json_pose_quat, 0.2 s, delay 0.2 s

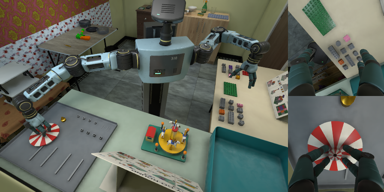R 257 -744 822, 6 1 -100, 48 87 4, 33, tips 19 -24 131, 19 24 131, -19 24 131, -19 -24 131. L 168 504 978, 0 -1 -100, 92 39 0, 112, tips 19 66 131, 19 -66 131, -19 -66 131, -19 66 131. Base. Camera 838 -254 1575, -72 12 -69, 16 99 1
{"right": {"position": [0.257, -0.744, 0.822], "rotation": [0.026, 0.250, 0.968, 0.014], "gripper": 0.033, "thumb": [0.019, -0.024, 0.131], "index": [0.019, 0.024, 0.131], "middle": [-0.019, 0.024, 0.131], "ring": [-0.019, -0.024, 0.131]}, "left": {"position": [0.168, 0.504, 0.978], "rotation": [0.004, 0.551, 0.834, -0.002], "gripper": 0.112, "thumb": [0.019, 0.066, 0.131], "index": [0.019, -0.066, 0.131], "middle": [-0.019, -0.066, 0.131], "ring": [-0.019, 0.066, 0.131]}, "base": [0.000, 0.000, 0.000]}

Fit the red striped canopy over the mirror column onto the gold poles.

{"right": {"gripper": 0.017, "thumb": [0.019, -0.016, 0.131], "index": [0.019, 0.015, 0.131], "middle": [-0.019, 0.016, 0.131], "ring": [-0.019, -0.014, 0.131]}}
